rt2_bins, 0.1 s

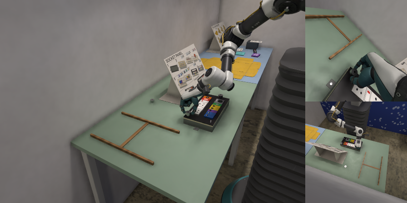R 197 -479 67, 0 0 -100, 27 -96 0, 15, tips 15 25 125, 16 67 126, 7 44 69, -10 41 63, -21 41 56. Base. Camera 963 -96 599, -69 -54 -48, -60 80 -4

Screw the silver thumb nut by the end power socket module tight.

0 128 128 128 128 128 128 223 124 130 128 132 126 128 128 128 128 128 128 128 128 128 128 128 128 128
